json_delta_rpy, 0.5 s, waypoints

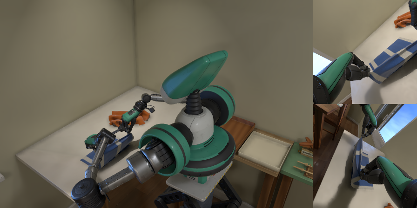R 490 -78 112, 5 14 -99, 33 93 15, 0, tips 14 42 125, 25 52 126, 5 47 126, -10 43 56, -22 42 51. L 488 166 138, 17 -3 -99, -98 13 -17, 0, tips 15 -39 126, 24 -50 126, 8 -49 127, -10 -43 56, -22 -42 51. Base. Camera -424 848 1072, 52 -68 -51, -79 -61 0

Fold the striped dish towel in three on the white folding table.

{"right": {"position": {"x": 17.0, "y": 0.1, "z": -8.8}, "rotation": {"roll": 0.0, "pitch": 0.0, "yaw": 0.1}, "thumb": {"thumb_x": 2.3, "thumb_y": 21.6, "thumb_z": -8.3}, "index": {"index_x": -4.5, "index_y": -13.8, "index_z": -5.5}, "middle": {"middle_x": 0.0, "middle_y": -9.4, "middle_z": -5.3}, "ring": {"ring_x": -0.1, "ring_y": -0.4, "ring_z": 0.1}, "little": {"little_x": 0.3, "little_y": 0.0, "little_z": 0.0}}, "left": {"position": {"x": 19.4, "y": 0.4, "z": -9.1}, "thumb": {"thumb_x": 2.5, "thumb_y": -25.2, "thumb_z": -9.3}, "index": {"index_x": -2.8, "index_y": 8.9, "index_z": -3.9}, "middle": {"middle_x": -2.8, "middle_y": 10.4, "middle_z": -5.7}, "ring": {"ring_x": -0.1, "ring_y": -0.2, "ring_z": -0.2}, "little": {"little_x": 0.5, "little_y": 0.8, "little_z": 0.3}}, "base": {"forward": -0.2, "left": 0.0, "turn_left": 0.0}}
